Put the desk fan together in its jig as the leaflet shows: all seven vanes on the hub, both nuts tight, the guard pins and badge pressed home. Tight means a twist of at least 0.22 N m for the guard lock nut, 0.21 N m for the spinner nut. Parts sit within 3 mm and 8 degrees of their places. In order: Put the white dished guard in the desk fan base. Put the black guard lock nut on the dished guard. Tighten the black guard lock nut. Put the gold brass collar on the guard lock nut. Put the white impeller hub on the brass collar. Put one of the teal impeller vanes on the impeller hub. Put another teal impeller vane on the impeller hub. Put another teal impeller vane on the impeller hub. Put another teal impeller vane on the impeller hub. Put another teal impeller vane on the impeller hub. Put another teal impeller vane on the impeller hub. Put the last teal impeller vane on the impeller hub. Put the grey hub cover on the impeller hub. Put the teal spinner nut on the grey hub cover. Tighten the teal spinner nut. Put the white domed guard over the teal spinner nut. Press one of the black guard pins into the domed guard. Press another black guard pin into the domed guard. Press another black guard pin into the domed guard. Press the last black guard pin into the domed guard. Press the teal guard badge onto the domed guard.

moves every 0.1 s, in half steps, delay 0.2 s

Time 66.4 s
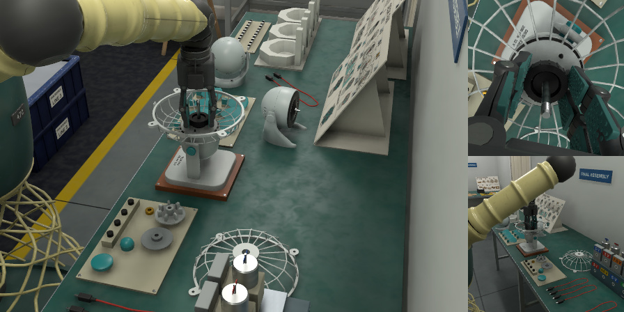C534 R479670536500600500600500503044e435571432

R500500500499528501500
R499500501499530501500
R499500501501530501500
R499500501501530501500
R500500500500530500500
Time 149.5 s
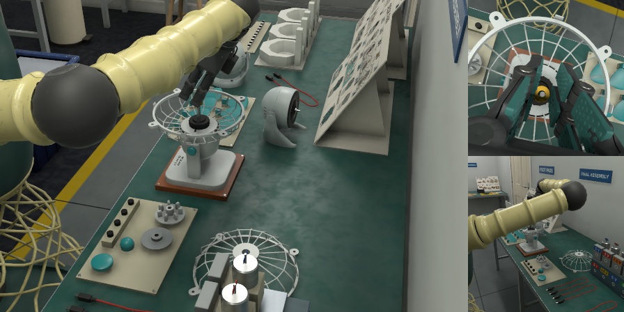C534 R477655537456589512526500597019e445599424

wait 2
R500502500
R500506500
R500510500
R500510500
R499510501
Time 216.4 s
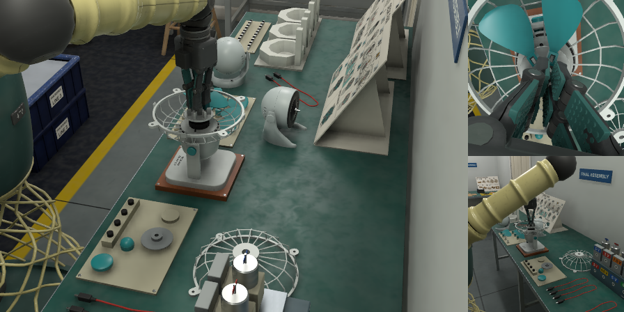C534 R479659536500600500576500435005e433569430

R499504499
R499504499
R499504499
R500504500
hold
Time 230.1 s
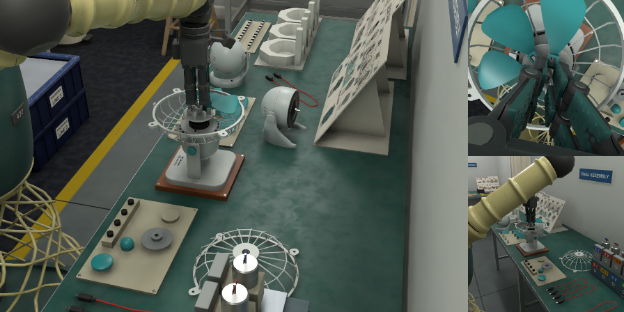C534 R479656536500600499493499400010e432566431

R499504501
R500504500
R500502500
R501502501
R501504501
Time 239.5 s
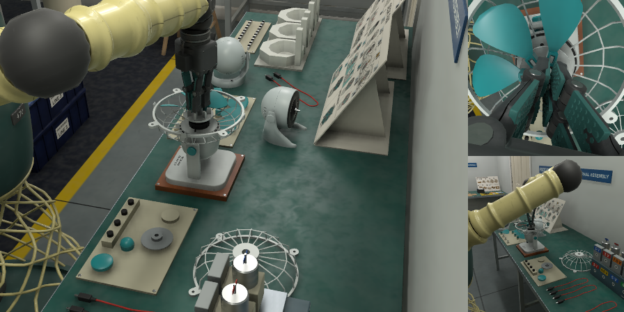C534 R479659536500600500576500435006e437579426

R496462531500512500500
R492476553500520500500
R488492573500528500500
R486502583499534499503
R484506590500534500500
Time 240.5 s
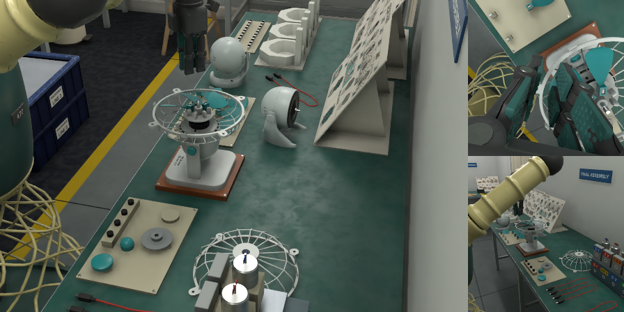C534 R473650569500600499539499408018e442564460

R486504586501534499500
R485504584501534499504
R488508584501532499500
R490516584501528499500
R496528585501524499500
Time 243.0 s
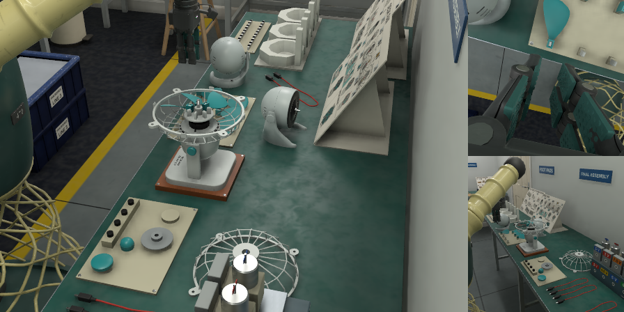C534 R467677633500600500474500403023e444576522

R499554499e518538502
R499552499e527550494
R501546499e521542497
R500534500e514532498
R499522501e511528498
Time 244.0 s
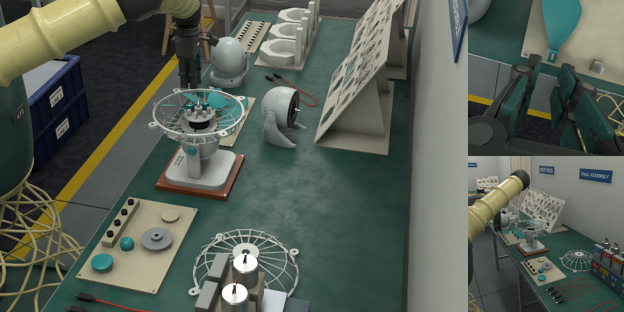C534 R467696632500600500474500403023e451591523

hold
R500502500
R500506500
R499510499
R500512497
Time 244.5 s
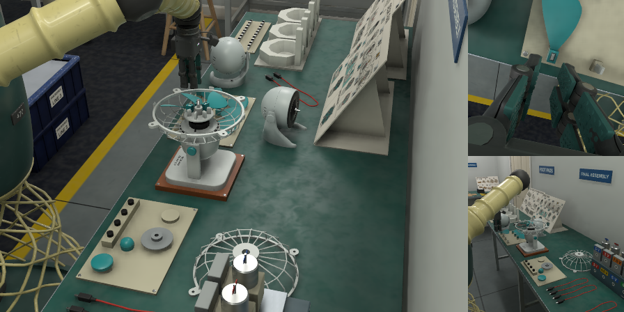C534 R467697632500600500474500403023e452592523

R500514497e506514497
R501514499e512524495
R501512499e513526494
R500508500e510524493
R500504500e507516496
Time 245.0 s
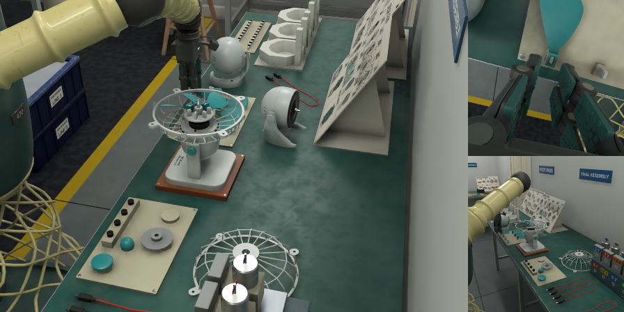C534 R467700632500600500474500403023e454596522

R500502500
hold
hold
hold
R500498500500500500491
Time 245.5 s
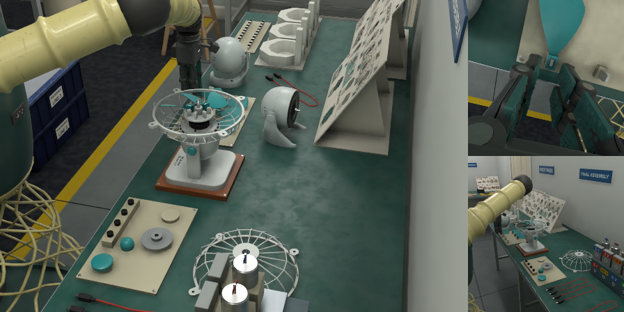C534 R467701632500600500474500403023e455598521

hold
hold
hold
R501500499500500500495
hold
R501500499500500500497
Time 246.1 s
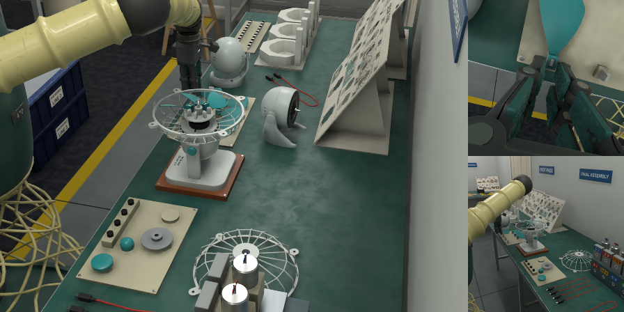C534 R467701632500600500474500403014e454598521

R500500500500500500495
R500500500500500500495
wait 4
R501498499
R500496500
R500492500
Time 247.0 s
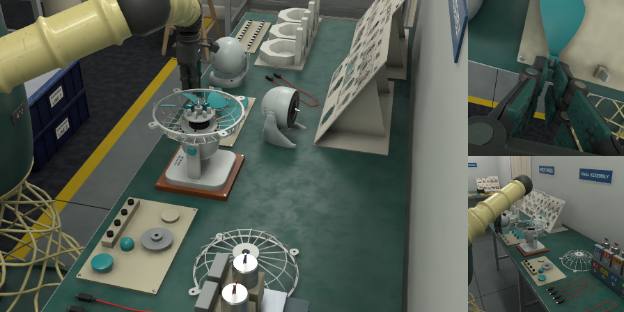C534 R467701632500600500474500403010e455598521

R501490501
R501488501
R501488501
R500488500
R499486501
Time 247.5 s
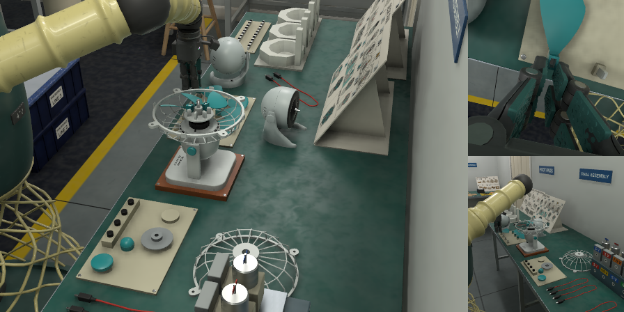C534 R467699632500600500474500403010e454597521

R499486501
R500486500
R500488500
hold
hold
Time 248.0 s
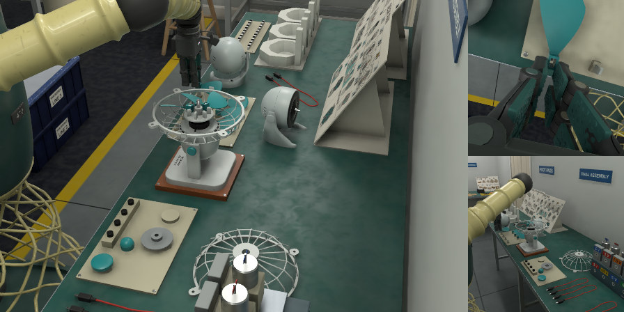C534 R467696632500600500474500403010e454596520

R500498500
R500488500
R500476500
R501464499
R503454494
R499444484
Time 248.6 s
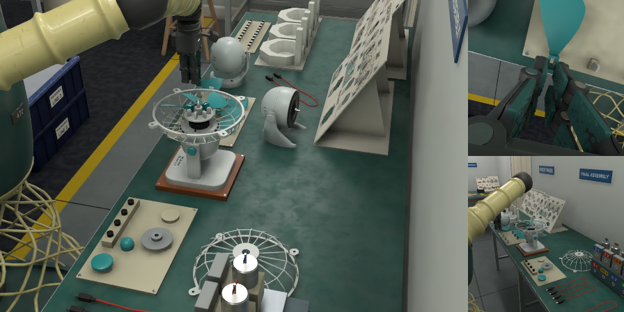C534 R467692632500600500474500403010e453593519

R496436471
R498428456
R500424449
R501424445
R501424442
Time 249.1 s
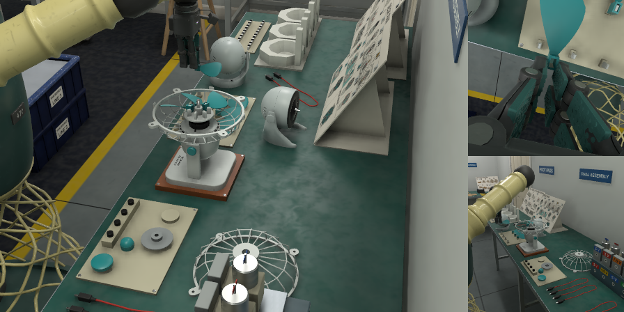C534 R467674625501600501474501403010e452582508

R500428438
R502436434
R505456425499496501500
R507476415499494501500
R508486411499494501500
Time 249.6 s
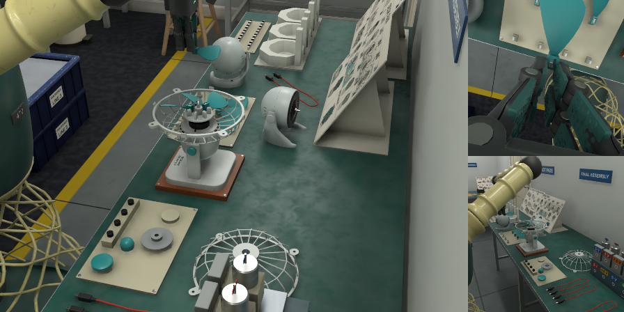C534 R468655608501600501475501403010e449572489

R510486410499494501500
R511486409499494501500
R513486407499492501500
R513486407497492500500
R511486409497494500500
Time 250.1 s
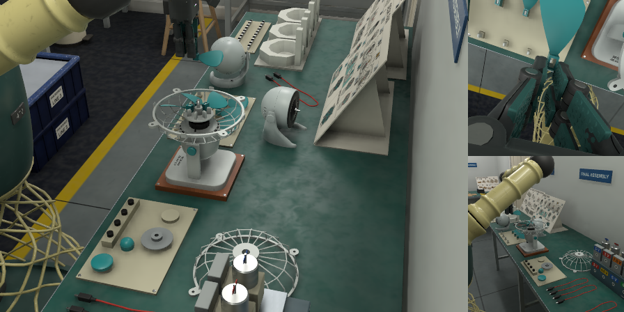C534 R470651583500600501481501402010e446570464

R510486410500492500500e481508414
R514490409500490500500e483516413
R518496410499488501500
R521500416499486501500
R522502423497488500500
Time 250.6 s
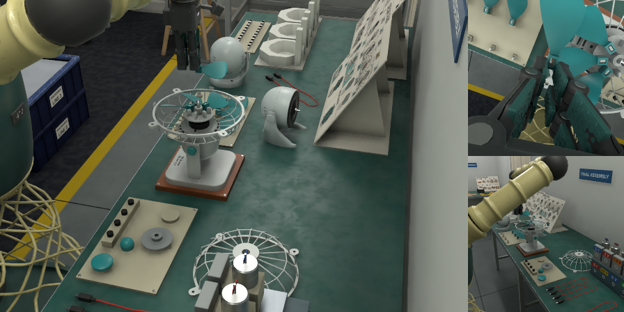C534 R474648557501600501489501401010e441572441

R520506430497490500500
R517512444500492500500
R512518459500494500500
R507524478
R503524494
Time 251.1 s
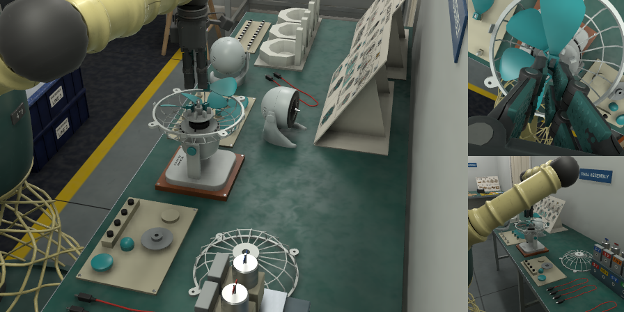C534 R479650538500600501499501400010e436577426

R500514503
hold
hold
hold
hold
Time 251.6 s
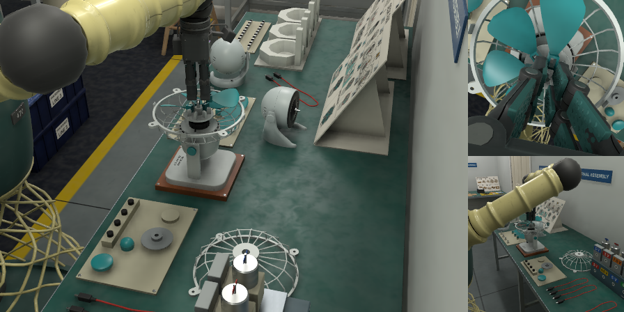C534 R479654537500600500500500400010e437578426

R500504500
R499508499
R499508499e504512496
R499508501e503512497
R500510500e503506500
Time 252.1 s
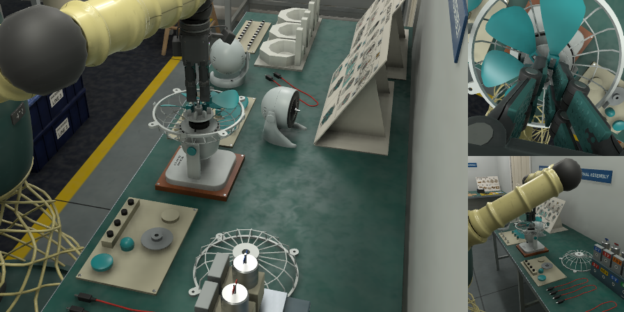C534 R479655536500600500500500400010e437579425

R500508500
R500506500
R500506500
hold
R500500500
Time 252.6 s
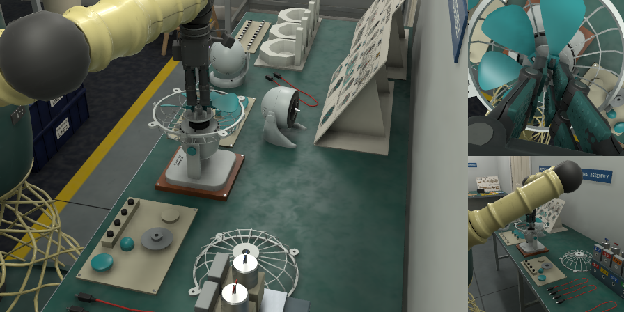C534 R479657536500600500500500400010e438580425

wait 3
R499502501
hold
R500504500
hold
R500504500
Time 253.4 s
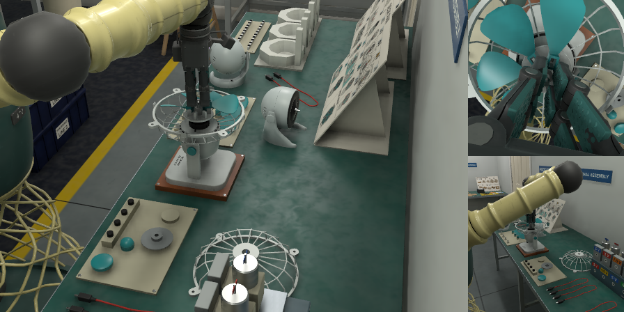C534 R479658536500600500500500400010e438580425

R500504500
hold
R500502500
R500502500
R500504500
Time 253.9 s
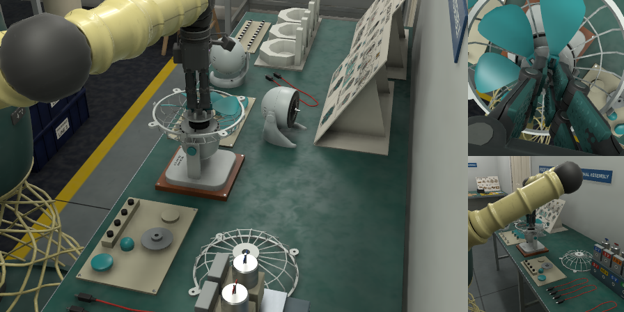C534 R479658536500600500500500400010e438581425

R501506501
R501506501
hold
hold
hold
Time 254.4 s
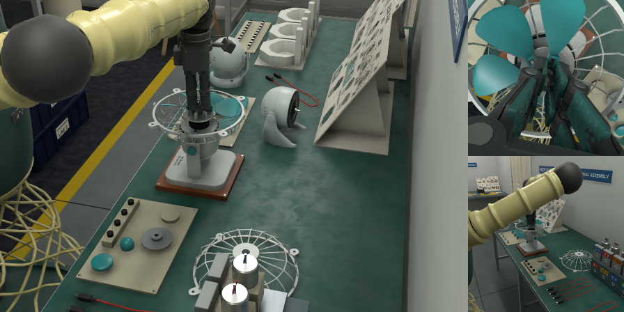C534 R479660536500600500500500400010e438581425

R500500500500476500500
R499500501500452500500
R499500501500444500500
R501500501500444500500
R500500500500444500500e509526495
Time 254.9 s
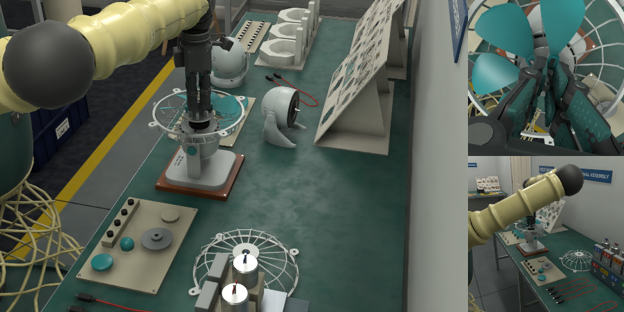C534 R479660536500600500523500403010e439583425

R500500500500444500500e507526493
R500500500500444500500e507522496
R500500500500448500500e507518496
R499500501500468500500
hold
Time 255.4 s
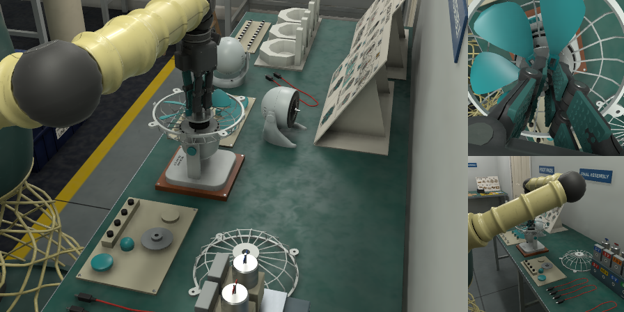C534 R479660536500600500573500432010e441590423

hold
R500500500
hold
R500500500500500500514
R500500500500500500509
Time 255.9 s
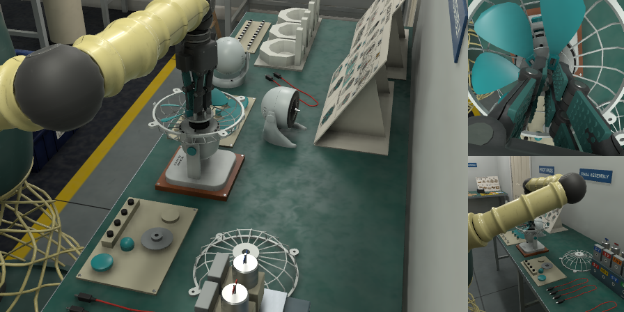C534 R479660536500600500576500435010e442590423

hold
hold
hold
hold
R499496501
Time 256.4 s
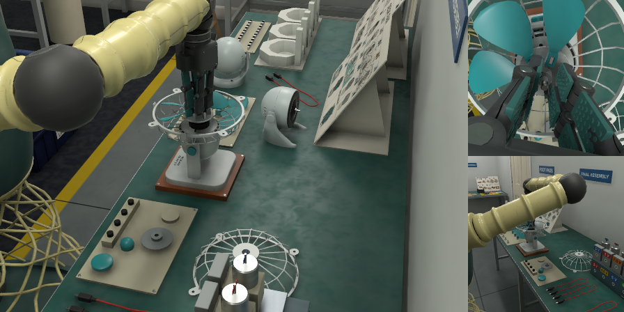C534 R479660536500600500576500435019e441590422

R497494503500500500503
R499492501500500500503
R500490500500500500497
hold
hold
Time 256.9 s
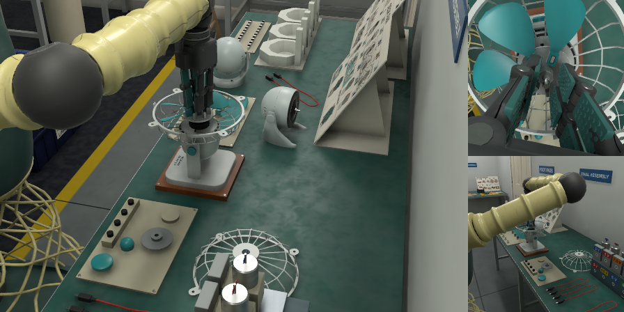C534 R479658536500600500576500435022e441590423

R499500501499500499491
hold
R500500500500500500500
R500500500
hold
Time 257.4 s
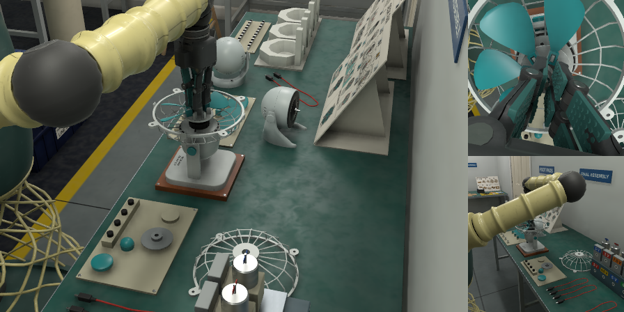C534 R479658536500600500576500435009e441589423

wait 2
R500500500500500500503
R500500500500500500503
R500500500500500500503
R500500500500500500496
hold
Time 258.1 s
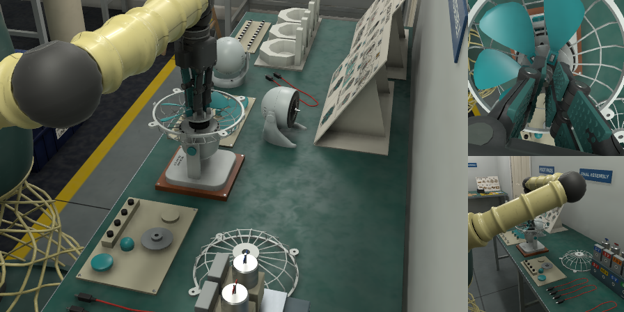C534 R479658536500600500576500435012e441589423

hold
hold
hold
R500500503
R500504503
R501506501
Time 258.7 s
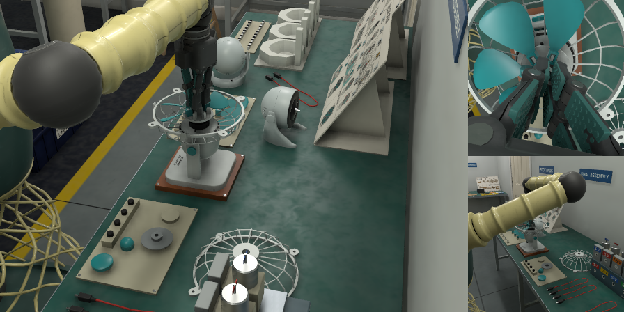C534 R479658536500600500576500435005e441589423

R501508501
hold
R500502500
R500502500
R500504500
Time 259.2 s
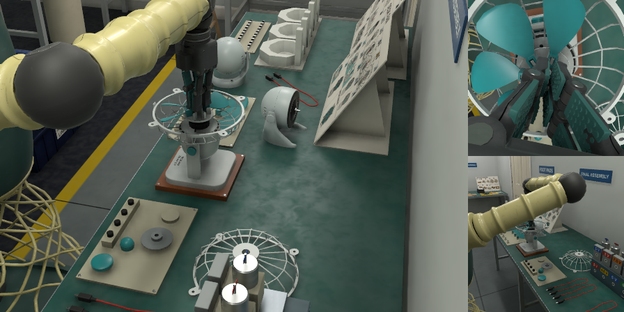C534 R479659537500600500576500435005e441590423

R499504501
hold
R499502501
R500504500
hold
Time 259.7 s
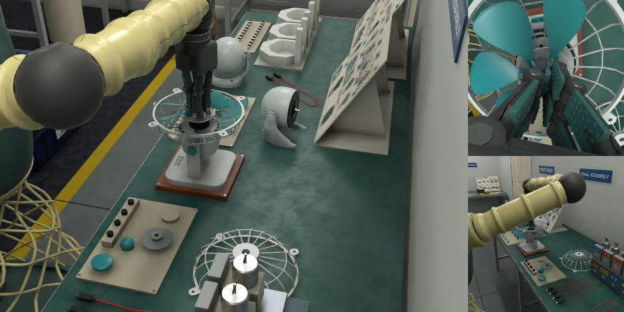C534 R479660537500600500576500435005e442590423

R499506501
R499508501
R500500500
hold
hold
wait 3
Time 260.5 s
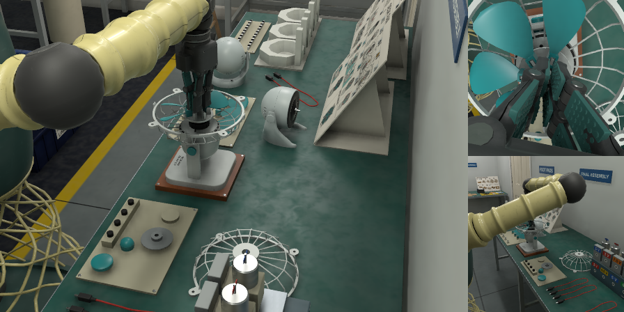C534 R479660536500600500576500435005e442590423

R499488501500500500503
R500474503500500500506
R500458506500502500500
R501452510500504500503
R497462524500512500500
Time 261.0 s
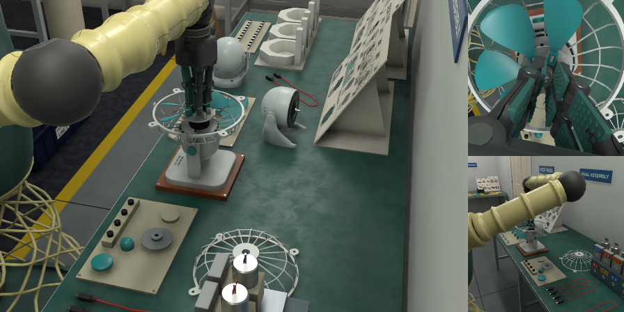C534 R479656537500600500576500435012e441589423

R495480539500522500500
R498492551500530500500
R499498555500534500503
R497504557500536500500e517486552
R499506555500536500500
